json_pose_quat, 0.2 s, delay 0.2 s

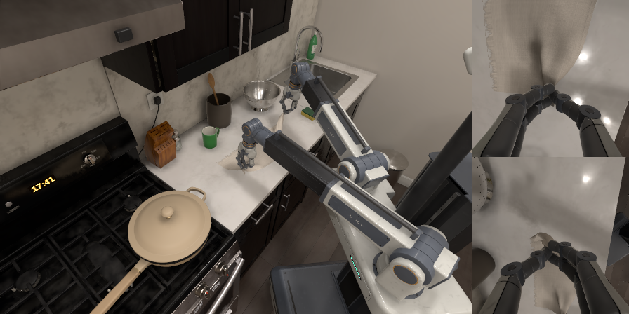R 201 -696 168, 10 -9 -99, -69 71 -13, 0, tips 0 -6 146, 12 4 147, -12 3 147. L 459 -410 60, 8 -9 -99, -68 72 -12, 0, tips 0 6 146, 12 -2 147, -12 -3 147. Camera 610 447 952, -9 -71 -69, -99 11 2
{"right": {"position": [0.201, -0.696, 0.168], "rotation": [0.026, -0.378, 0.923, -0.062], "gripper": 0.000, "thumb": [0.000, -0.006, 0.146], "index": [0.012, 0.004, 0.147], "middle": [-0.012, 0.003, 0.147]}, "left": {"position": [0.459, -0.410, 0.060], "rotation": [0.021, -0.367, 0.928, -0.058], "gripper": 0.000, "thumb": [0.000, 0.006, 0.146], "index": [0.012, -0.002, 0.147], "middle": [-0.012, -0.003, 0.147]}}

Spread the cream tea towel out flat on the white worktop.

{"right": {"position": [0.228, -0.753, 0.209], "rotation": [0.070, -0.373, 0.910, -0.166], "thumb": [0.000, 0.001, 0.143], "index": [0.012, -0.002, 0.145], "middle": [-0.012, -0.002, 0.145]}, "left": {"position": [0.490, -0.404, 0.119], "rotation": [0.054, -0.381, 0.913, -0.135], "thumb": [0.000, 0.000, 0.143], "index": [0.012, 0.002, 0.145], "middle": [-0.012, 0.002, 0.145]}}
